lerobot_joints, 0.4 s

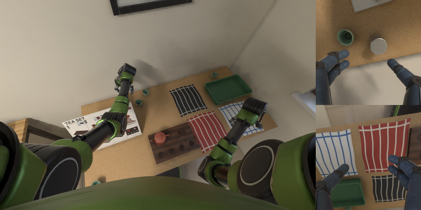R joints 35 -1 120 -23 -85 -148, 392 -491 1003, 0 0 -100, -31 95 0, 77, tips 0 -48 145, 12 47 147, -12 47 147. L joints -3 30 65 -40 -96 -90, 644 264 928, 0 0 -100, -2 100 0, 75, tips 0 47 145, 12 -45 146, -12 -45 146. Torso joints 727. Base. Camera 99 1 1715, 48 1 -88, 2 -100 0
{"right_j1.pos": 35.3, "right_j2.pos": -0.6, "right_j3.pos": 119.7, "right_j4.pos": -22.6, "right_j5.pos": -85.5, "right_j6.pos": -148.2, "right_grip.pos": 61, "right_thumb_x.pos": 0.0, "right_thumb_y.pos": -47.6, "right_thumb_z.pos": 145.2, "right_index_x.pos": 11.5, "right_index_y.pos": 46.7, "right_index_z.pos": 146.6, "right_middle_x.pos": -11.5, "right_middle_y.pos": 46.6, "right_middle_z.pos": 146.7, "left_j1.pos": -2.6, "left_j2.pos": 29.9, "left_j3.pos": 64.8, "left_j4.pos": -39.9, "left_j5.pos": -96.1, "left_j6.pos": -89.9, "left_grip.pos": 60, "left_thumb_x.pos": 0.0, "left_thumb_y.pos": 46.9, "left_thumb_z.pos": 145.3, "left_index_x.pos": 11.5, "left_index_y.pos": -45.2, "left_index_z.pos": 146.2, "left_middle_x.pos": -11.5, "left_middle_y.pos": -45.3, "left_middle_z.pos": 146.1, "t1.pos": 727.1, "forward.pos": 0.0, "left.pos": 0.0, "turn_left.pos": 0.0}

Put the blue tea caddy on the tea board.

{"right_j1.pos": 35.3, "right_j2.pos": -0.6, "right_j3.pos": 119.6, "right_j4.pos": -22.6, "right_j5.pos": -85.5, "right_j6.pos": -148.2, "right_grip.pos": 61, "right_thumb_x.pos": 0.0, "right_thumb_y.pos": -47.9, "right_thumb_z.pos": 145.2, "right_index_x.pos": 11.5, "right_index_y.pos": 46.6, "right_index_z.pos": 146.6, "right_middle_x.pos": -11.5, "right_middle_y.pos": 47.0, "right_middle_z.pos": 146.7, "left_j1.pos": 0.7, "left_j2.pos": 32.0, "left_j3.pos": 47.9, "left_j4.pos": -40.0, "left_j5.pos": -84.3, "left_j6.pos": -80.8, "left_grip.pos": 60, "left_thumb_x.pos": 0.0, "left_thumb_y.pos": 46.7, "left_thumb_z.pos": 145.3, "left_index_x.pos": 11.5, "left_index_y.pos": -44.9, "left_index_z.pos": 146.2, "left_middle_x.pos": -11.5, "left_middle_y.pos": -45.1, "left_middle_z.pos": 146.1, "t1.pos": 727.1, "forward.pos": 0.0, "left.pos": 0.0, "turn_left.pos": 0.0}
